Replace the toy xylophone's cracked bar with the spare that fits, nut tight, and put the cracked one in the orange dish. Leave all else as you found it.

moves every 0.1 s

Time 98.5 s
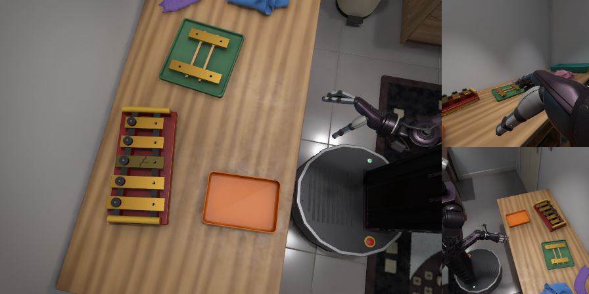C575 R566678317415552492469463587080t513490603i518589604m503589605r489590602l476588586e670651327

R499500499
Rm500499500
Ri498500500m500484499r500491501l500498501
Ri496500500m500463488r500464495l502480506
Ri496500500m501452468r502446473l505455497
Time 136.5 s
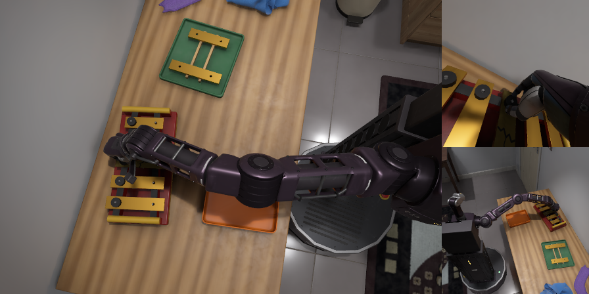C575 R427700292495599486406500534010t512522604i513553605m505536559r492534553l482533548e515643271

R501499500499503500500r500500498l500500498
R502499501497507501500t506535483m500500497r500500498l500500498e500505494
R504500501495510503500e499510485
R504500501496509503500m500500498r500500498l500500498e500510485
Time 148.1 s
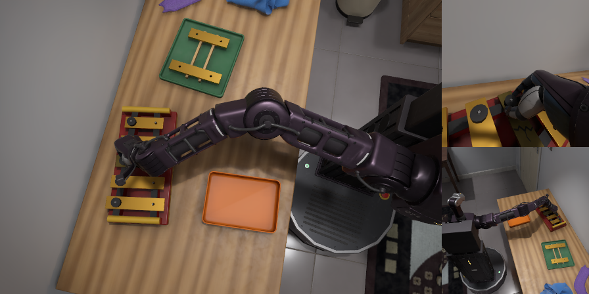C575 R428699292474594476434500575013t513520604i513557605m505536563r492534556l482533550e519641305

R497498498517452488500t500509499i501492498m500500498r500500498l501500498
R498498496521451490500t501516496i502488496m500500497
R499499495524450492500i502487496r500500497
R500499495526449497500t500515496i502485496m500500497l500500498
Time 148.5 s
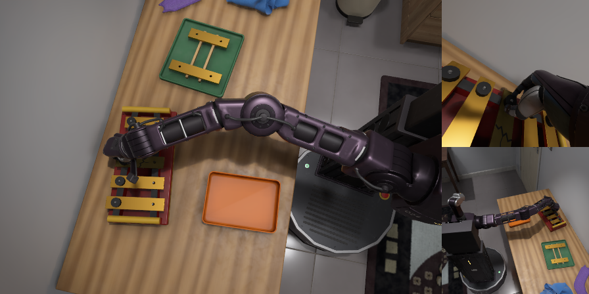C575 R428699291499600493402500518011t514522604i513555605m506536560r492534554l483533548e517649307

R502500495527449501500m500500497r500500498
R503500495526448506500r500500498l500500498
R505500496523448509500t499515496m500500497r500500498l501500498
R505500498519448511500
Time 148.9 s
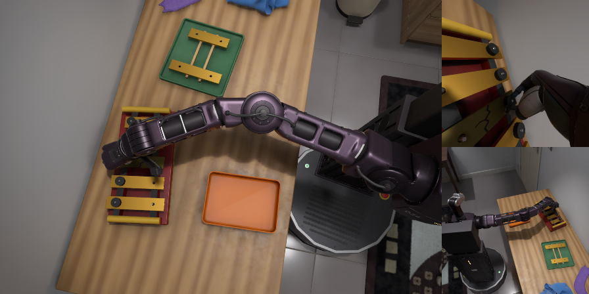C575 R428699291485596524413499450011t514522604i512555605m506536557r492534551l482533546e518650310

R506501499514450511500m500500497r500500498l500501498
R505501501510451510500
R505501502506452509500
R503500501503464507500i503485495m500501499r500501498l500501499
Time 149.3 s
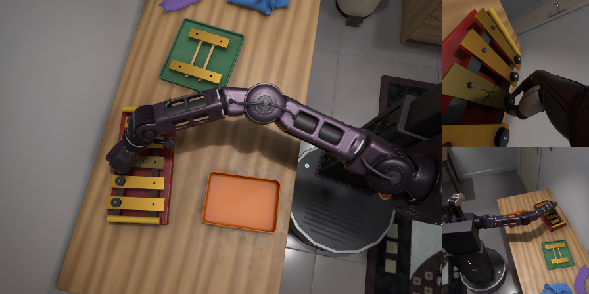C575 R428699291460589520455500411010t514523604i512556606m506536554r492534549l482534544e519655314

R502500500502481504500
R502500499501494501500
hold
Rt499509498i501489497m500501499r499501499l500500499
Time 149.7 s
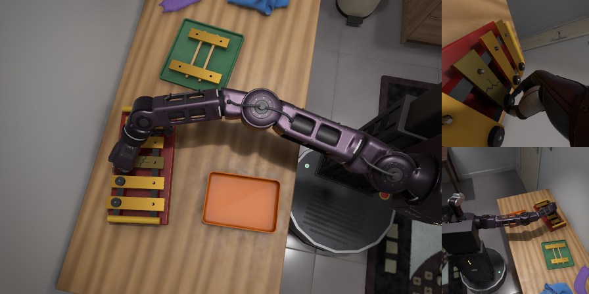C575 R428699291452587510479500402011t513523604i513555605m506537553r492535548l482535543e518658313

R501500499501501500500t500507498i501492498m500500499
R501500499500505500500t500502500i500498500m500499500r500501500l500501500
R501500499500513498500t500499500i500501500m500499501r501499501l500500501
R500500499499527495500t500497500i500504500
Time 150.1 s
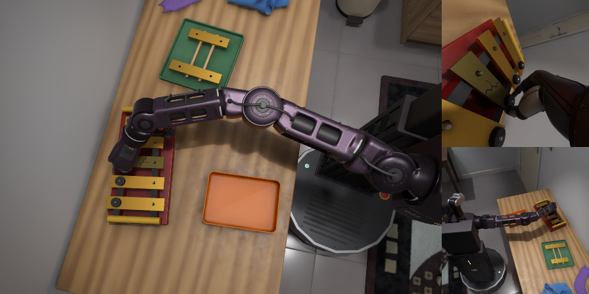C575 R428699291454588514471500404013t513521605i513557606m506537553r492535548l482535543e519656314

R498499498496539493500
R497497498492548491500e497482489
R497497498487552489500
R497498499482553489500i500501500m500500503r499500502l501499502
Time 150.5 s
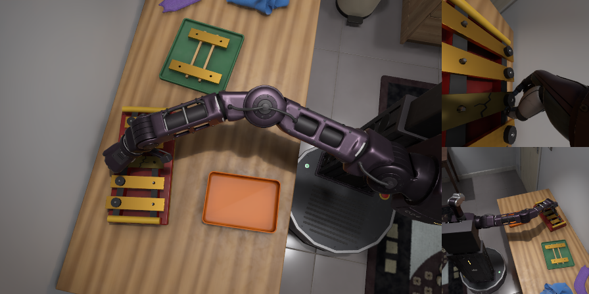C575 R428699291478594526422500437017t513519605i513559605m506537554r492534548l482535544e519650311

R497499501478554490500m500500505r499499503l500499502
R499500504474554494500m500500505l501498503
R501500505473554498500m500500505r500501504l500498503
R503499504473553504500m500500504r500501503
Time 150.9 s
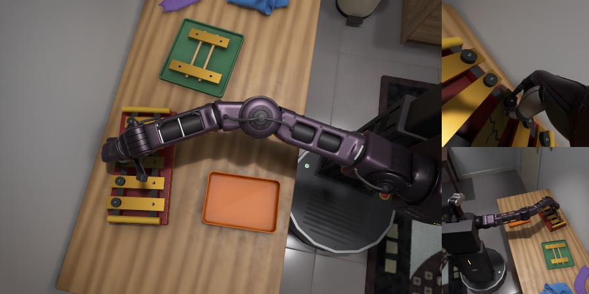C575 R427700292500600501400500505017t513519605i513560606m506537559r492534552l482533547e517651307

R504499503474552508500r500501503e504478502
R505500502478551511500l500500501
R506500501481552513500
R506501499486554515500r500499501l501500501
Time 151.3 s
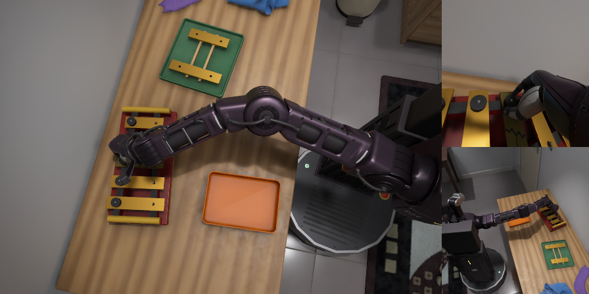C575 R428699292482596478421499561017t513519605i513560606m506537562r492534554l482532548e519642306

R505500497490554515500
R503500496495548512500e488515471
R503500497497540508500l500501501e487518467
R503500499499532504500
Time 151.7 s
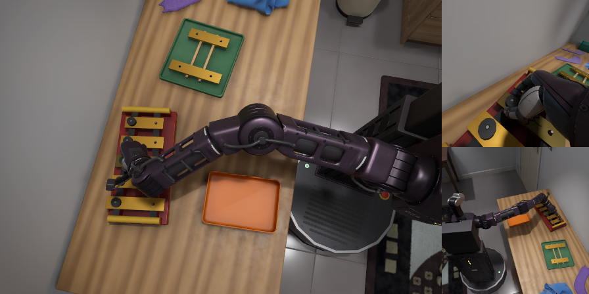C575 R428699291452587492484500599017t513519605i513560606m506537562r492534555l483532549e515644295

R503500499500527501500
R502500498500520500500
R502501497
hold
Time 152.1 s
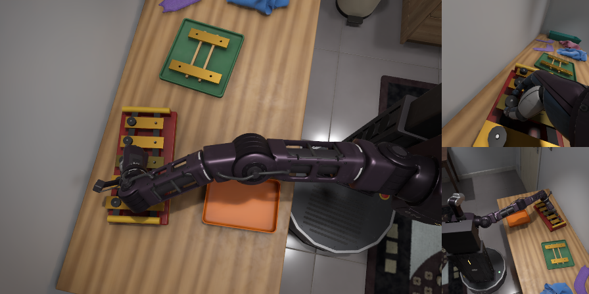C575 R428700291451587506512500599017t513518605i513560606m506537562r492534555l482533550e513650283

hold
hold
R502499500500499500500t500505500i500494500
R502499500500496501500
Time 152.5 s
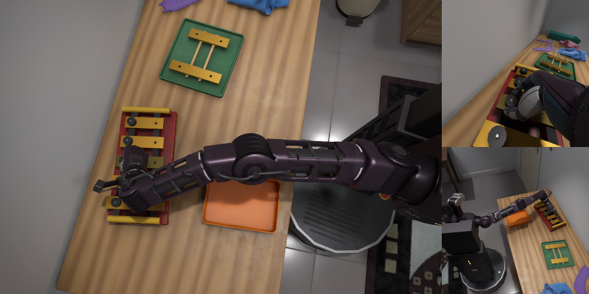C575 R428700291451587506511500599016t513519605i513559606m506537562r492534555l482533550e513650283

R501499501500491501500t500505500i500494500
R501499501500485500500t500502499i500498499e505488525
R501499501500477498500t500507498i501492498r500500499l500500499e507483528
R501499502500470496500t501513496i502487496m500500497r500500498l500500498e510479530
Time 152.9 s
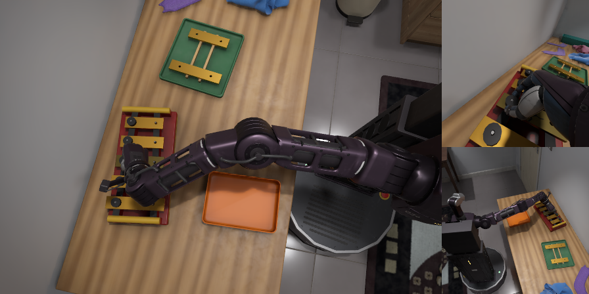C575 R428700291451587496492500600012t513522604i512557605m506537562r492534555l482533550e514645292

R500499503501466495500t501515496i503484495r500500497
R499498503504459492500l501500498
R498498502507452488500i502484495m500500497r500500498l501500498
R497498501511448486500r500500498
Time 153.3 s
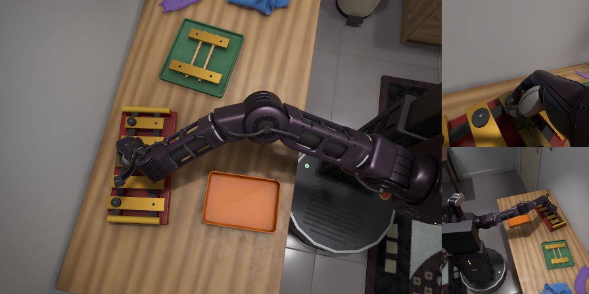C575 R428700292469592478441500581011t513523604i513555605m506537559r492533552l483533547e518640303

R497498499516448486500m500500497r500500498l500500498
R498498497521449489500
R498498496525447491500t500515496i502486496m500500498r500500498l500500498
R500499495527446495500
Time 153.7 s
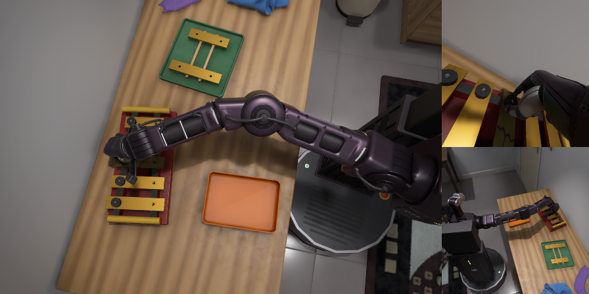C575 R427699291497600491403499523011t513522604i512555605m506537556r492533550l482533545e517648307

R502500495528446500500m500500498r500501498l500501498
R503500495527445505500
R505500496525445509500
R505500498520445512500m500501499r500501499l500501499
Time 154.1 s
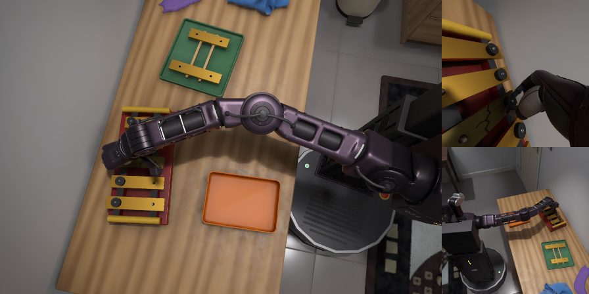C575 R428699291490597521409499459011t513522604i512555605m506537554r492534548l482534544e518650309

R506500500515447513500
R505501501510448511500
R505501502506451509500
R503500500503466506500i503484495r499501499
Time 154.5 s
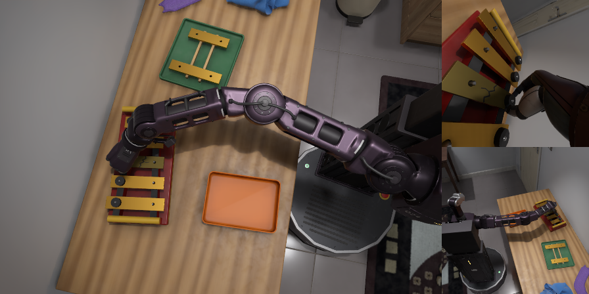C575 R428699291456588516465500406011t513523604i512556605m506538553r492535548l482535543e519656314

R502499499501484503500
R502500499501496501500
R502500499
hold
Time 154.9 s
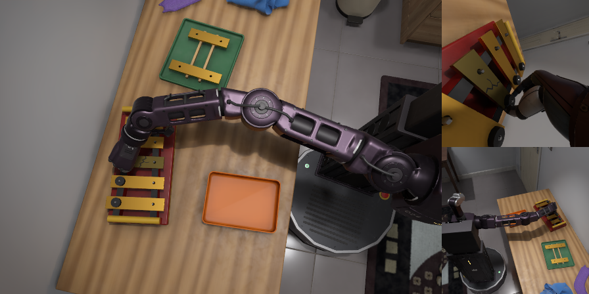C575 R428699291452587510478500402011t513522605i513555605m506538553r491536547l482535543e518658313

hold
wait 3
R502500498
hold
hold
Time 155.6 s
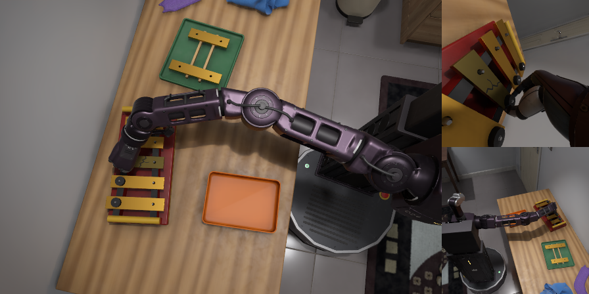C575 R428699291452587511478500402011t513522605i513555605m506538553r491536547l482535543e518657313

R501500498500504499500t501512497i502488497
R501500498500511498500t500505499i500495499
R500500498499525496500t500499500i500501500
R499499497496538493500t501497500i500503500
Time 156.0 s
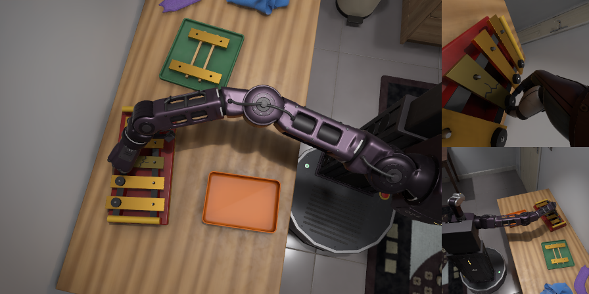C575 R428700291457588518463501407013t511521605i513556606m506538553r491536547l482535543e519655314

R497498498492547491500t501496500i500504500e498481490
R496498498488552489500t501497500
R496498500483554489500
R498499501478554490500m500499504r500498502l500498502
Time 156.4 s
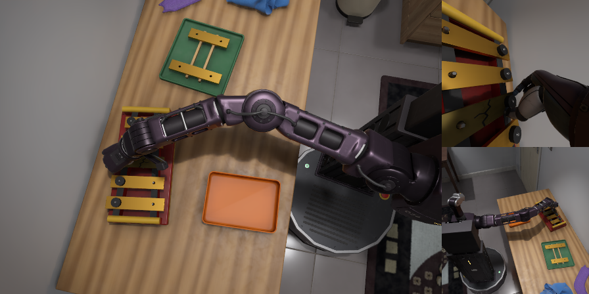C575 R428699291486596524413500450018t513518605i513559606m506538553r491536547l482535543e518650309

R499499504475553494500t500501500m500499506r500498505l500498505
R501499504473554498500m499498506r500499504l500499503
R502499504473552503500m499500505r500500503l501500502
R504499503475551507500m500500504r500500502l501500501e504480501
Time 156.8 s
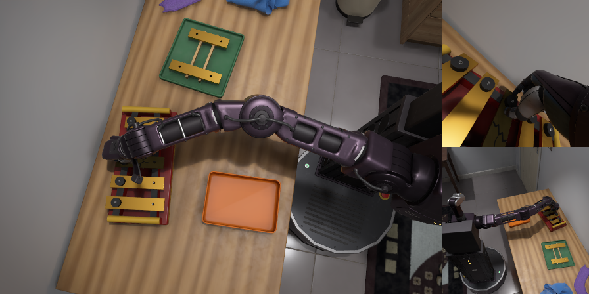C575 R428700291498600493402499520016t513519605i513560606m505536559r491534551l482533546e517649307

R505500503477551510500m500500502e505476497
R506500501481551513500m500500502r500500502l500500501
R506501499485553515500l500500501
R505500497489554515500r500500502l500500501
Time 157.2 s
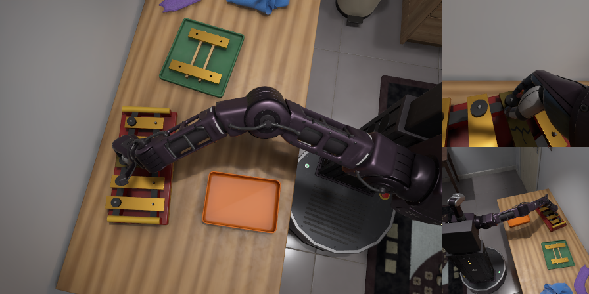C575 R428700292471593478438499578016t513519605i513560606m505536562r491534553l482533548e519640304

R503500497494550512500l500500501
R502500497497542508500r500500502l500500501e487520466
R502500498499534504500l500500501
R503499498500528502500
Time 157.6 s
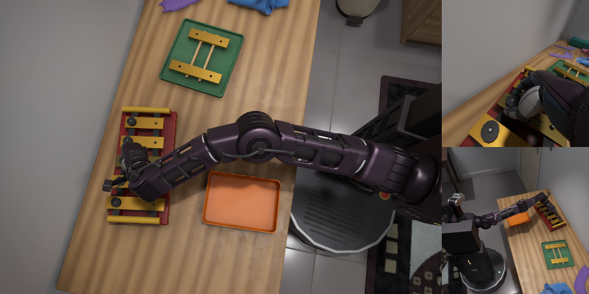C575 R428700291452587494487500599016t513519605i513560606m505536562r491534555l482533549e514645291

R503501498500520501500l501500501
R502501498500510500500
R502500499
hold
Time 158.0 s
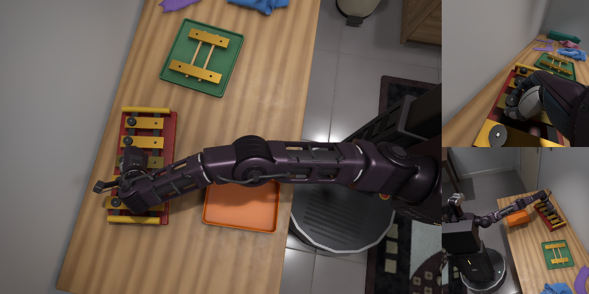C575 R428700291451587506511500599016t513519605i513560606m505536562r491534556l482533550e513650282

hold
R502499500500500501500
hold
Rt500505500i500494500
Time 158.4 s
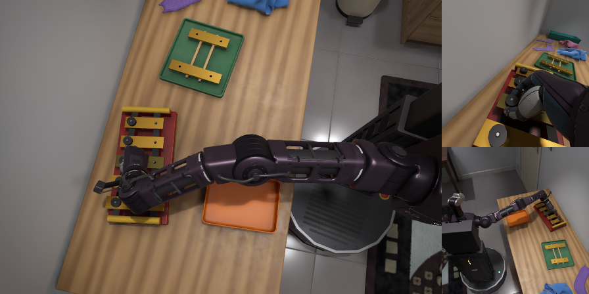C575 R428700291450587506511500599016t513519605i513560606m505536562r491534556l482533550e513650282

R502499500500498500500
R501499501500494500500t500505500i500494500
R501499502500488500500t500501500i500496499
R501499502500481499500t501506498i501491497m500500499r500500499e506486531
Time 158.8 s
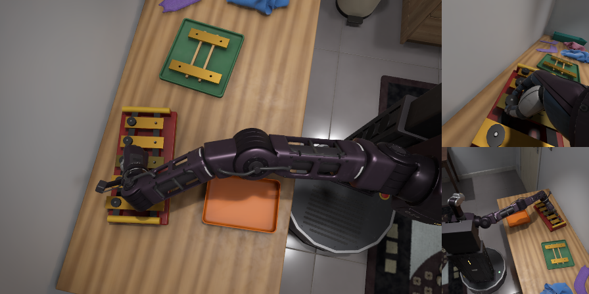C575 R428700291450587502504500600012t512522605i513557606m505536562r491534556l482533550e513648286

R501499502500472497500t501513496i502486496m500500497r500500497l500500498e508480532
R501499502501467495500t501516495i502484495
R500498503502462493500m500500497e511484529
R498498503505455490500m500500497r500500498l501500498
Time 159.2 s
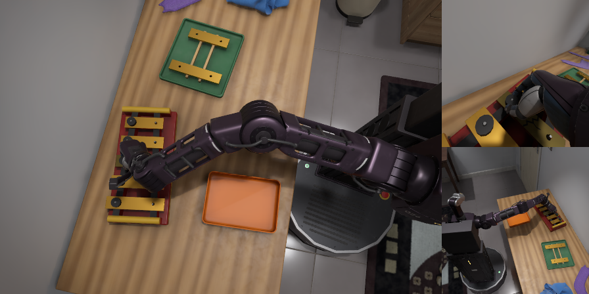C575 R428700291456589486469500595010t513523604i512556605m505536560r491534553l482533548e517640299

R498497502509450487500r500500498
R497498500514449486500m500500497r500500498l501500498
R497498498518449487500
R498498497522448490500m500500497r500500498l500500498
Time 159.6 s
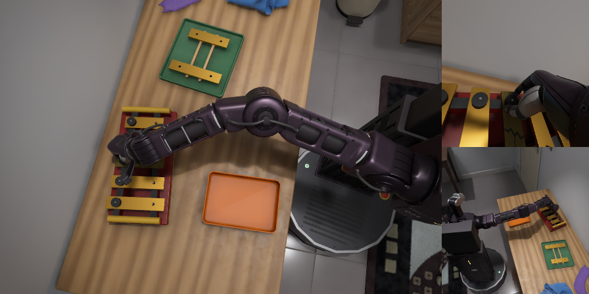C575 R428700292489598481412500548010t513523604i512555605m505536556r492534551l483533546e518644307

R499498496525447493500
R500499495528447498500
R502499495528446502500t500515496m500501498r500501498l500501499
R504499495527445507500
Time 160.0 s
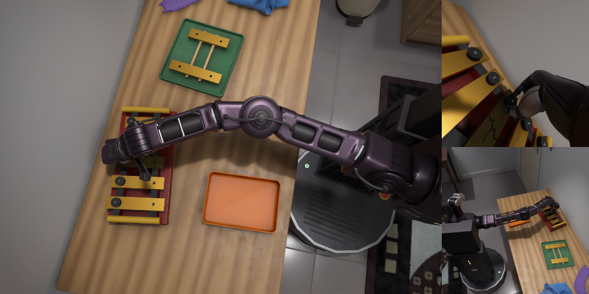C575 R427699291496599513402499478011t513522604i513555605m505537554r492534549l482533544e517651307

R505500497523445511500
R506500499518446513500
R506500501512448512500t499517495r500501499l500501499
R505501502508449510500
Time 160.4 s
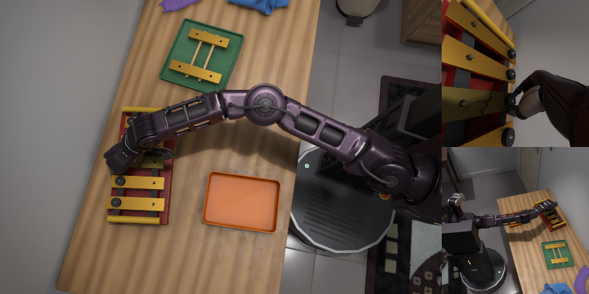C575 R428699291465591524442499418011t513523604i512555605m505537553r492534548l482534544e520652314

R504500501505457508500
R503499500502474505500
R502499499t499514496r499501499
hold
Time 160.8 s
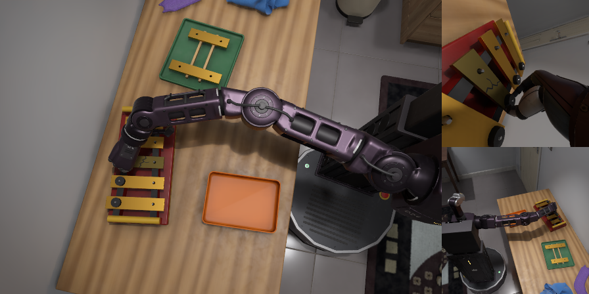C575 R428699291451587510478499402011t513523604i512555605m505537553r492535547l482535543e518658313

hold
R502500498500505499500t499509498i501491498
R501500498500511498500t500502500i500499500
R500499499499525495500t500499500i500502500
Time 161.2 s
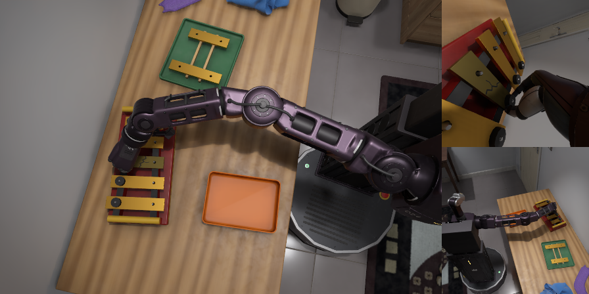C575 R428699291453587513472499404012t513522605i512555605m505537553r491536547l482535543e519656314

R499499498497538493500t501497500i500504500r501500500
R498498498493547490500e498480489
R497498498488551489500
R497498499483553489500t500499500m500499503r500499502l500499502
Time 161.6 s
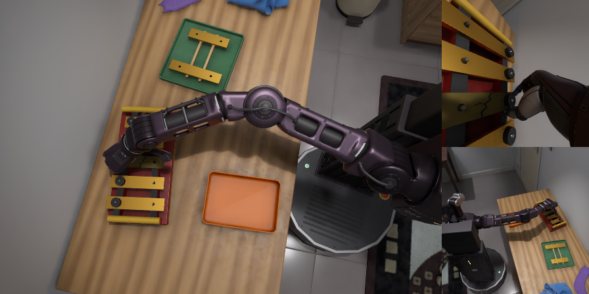C575 R428699291478594526424500435016t513519605i512559605m505537553r492536547l482535543e519649311

R497499501479554490500m500499506r500499503l500499503
R499499503475554493500m500499506r500497504l501498503
R501500505473553497500t499500500m500500505r500499505l501499504
R502499504473552503500m500500504l500500503
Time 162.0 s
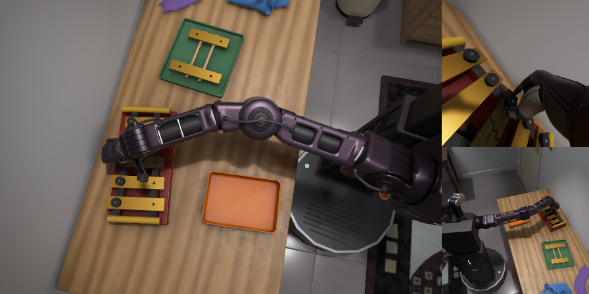C575 R427700291500600502400500502016t513519605i512560606m505536559r492533551l482533546e517650306

R504499504474552507500m500500502l500500503
R505500503478551511500m500500502r500500502
R506500502481551513500
R506501499485553514500r500500502l500500501e498485480
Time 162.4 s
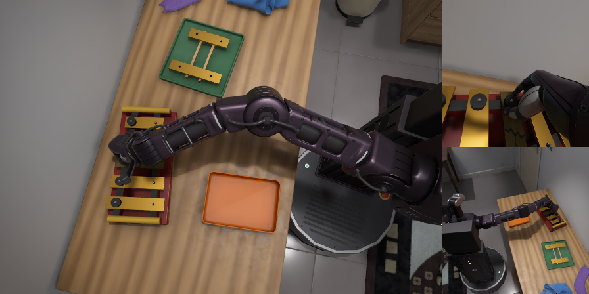C575 R428699292480595478424499565016t512519605i512560606m506536561r492534554l482533549e519641306

R505500497489554515500e492496472
R503500496494549512500e488510468
R503500496497543509500e487519466
R503501498499535505500
